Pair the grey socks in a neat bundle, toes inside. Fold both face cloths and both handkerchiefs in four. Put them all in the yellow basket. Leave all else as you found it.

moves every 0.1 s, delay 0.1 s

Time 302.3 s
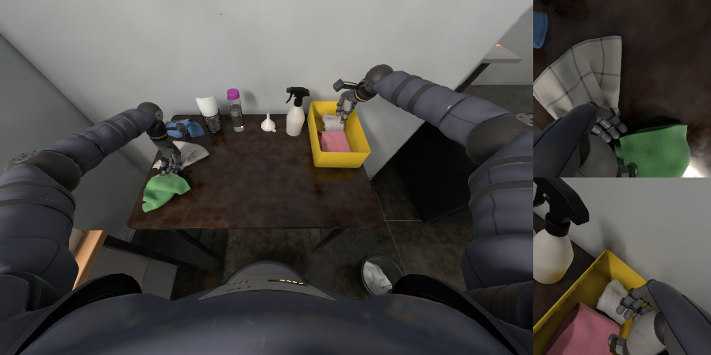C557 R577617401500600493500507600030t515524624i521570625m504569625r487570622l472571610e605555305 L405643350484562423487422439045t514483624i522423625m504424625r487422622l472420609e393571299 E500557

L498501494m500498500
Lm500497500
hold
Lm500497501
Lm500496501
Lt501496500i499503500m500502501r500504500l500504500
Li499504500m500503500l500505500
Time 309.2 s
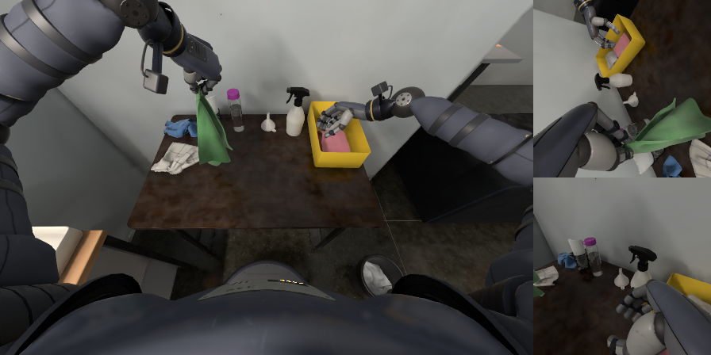C557 R548603366437575480469500595034t515523624i521572625m504571625r487572622l472573610e626560283 L461562358459579545409470470000t516462626i521446627m503448628r487453622l472451609e390541301 E500557

R489502495497501510500 L511497502502512499500
R490503495497500510500 L510497502501512499500
R489503496498500510500 L511497502501513499500
R489504496498501510500 L510497502501513499500
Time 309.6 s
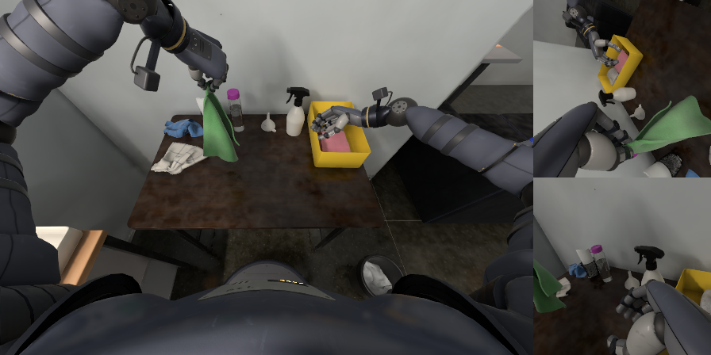C557 R543604364426563478470499595034t515523624i521572625m504571625r487572622l472573610e625565282 L466560359470579554405472488000t516462626i521446627m503448628r487453622l472451609e391542302 E500557

R488504495497501510500 L510497502501513500500
R488504495497501510500 L510497502501514499500
R488504496498502510500 L510498502501514499500
R488505497497502510500 L508498503501513499500
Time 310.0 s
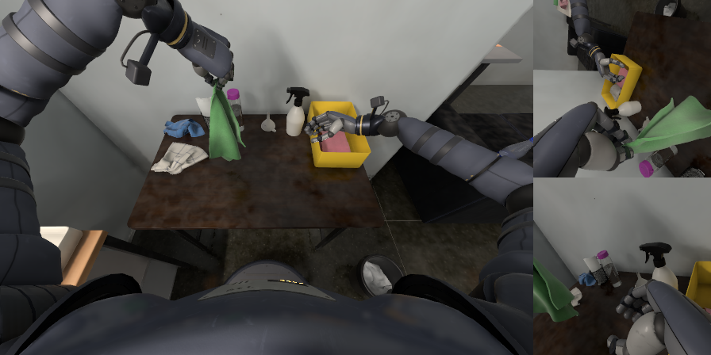C557 R538605362418552477472498596034t515523624i521572625m504571625r487572622l472573610e624570282 L470559360481578560404473505000t516461626i521445627m503448628r487453622l472451609e392543302 E500557

R487505497497502509500 L508498503500513499500
R487506497497502509500 L508498502500513500500
R487506497497502510500 L508499501500513500500
R488506497497503509500 L507500502500513499500
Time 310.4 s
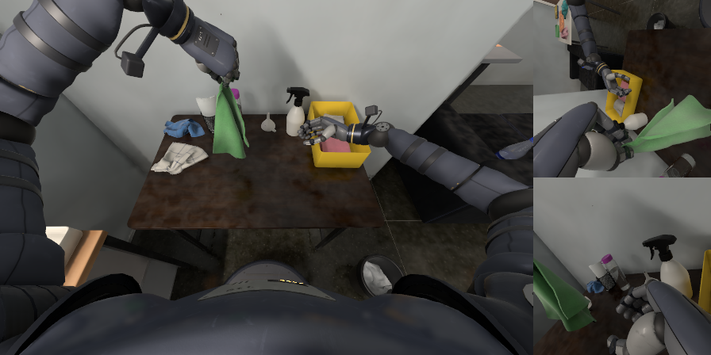C557 R532607361410536478476499597034t515523624i521572625m504571625r487572622l472573610e621579280 L475558361496578563407474527000t517461626i521445627m503448628r487453622l472451609e394545304 E500557

R488506498497503508500 L506500502500512499500
R490504499498502506500e493518496 L505499501500509500500
R494503499499502505500 L504499501500506500500e503496502
R497502499 L503499500500503500500e500497500
